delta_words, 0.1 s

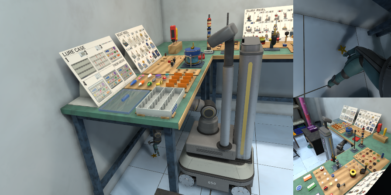R -43 1127 1344, 11 91 -40, -27 41 87, 61, tips 13 -11 103, 13 88 104, 5 37 62. Base. Camera 1223, -5 42 91, 99 11 0

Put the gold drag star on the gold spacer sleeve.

R right 2 up 2 away 29 tipaway 8 cw 10 tipright 4 close 1t501501500i500501499m500500500 B500500500
